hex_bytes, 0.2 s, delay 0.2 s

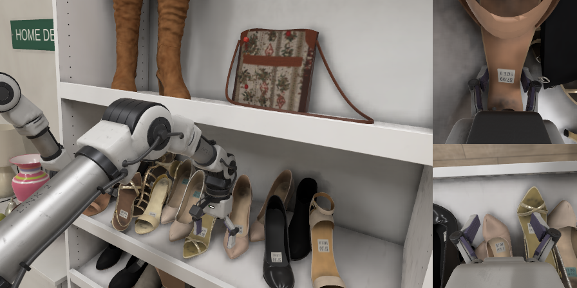R 26 452 730, 0 100 0, -85 0 52, 96. L -372 463 1041, 34 54 77, 90 7 -44, 61. Camera 1630, 2 24 97, 100 -7 0

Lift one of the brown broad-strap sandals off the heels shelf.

8007FF80080080080000080F7FB7E98327ED7CD791
